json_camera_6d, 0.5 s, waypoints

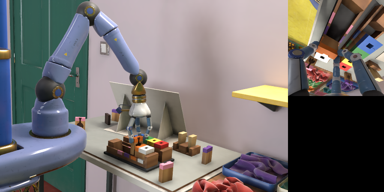R -14 174 1415, 4 99 10, 67 -10 74, 36, tips 0 -56 148, 8 7 148, -9 7 148. Base. Camera 574, 6 -98 -20
{"arm": {"position": [-0.014, 0.174, 1.415], "rotation": [-0.744, -0.041, 0.667, 0.667, -0.101, 0.738], "gripper": 0.036, "thumb": [0.000, -0.056, 0.148], "index": [0.008, 0.007, 0.148], "middle": [-0.009, 0.007, 0.148]}, "base": [0.000, 0.000, 0.000]}

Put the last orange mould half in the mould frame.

{"arm": {"position": [-0.014, 0.191, 1.418], "rotation": [-0.744, -0.040, 0.668, 0.668, -0.100, 0.738], "gripper": 0.021, "thumb": [0.000, -0.042, 0.148], "index": [0.005, -0.002, 0.144], "middle": [-0.005, -0.002, 0.144]}, "base": [0.000, 0.000, 0.000]}
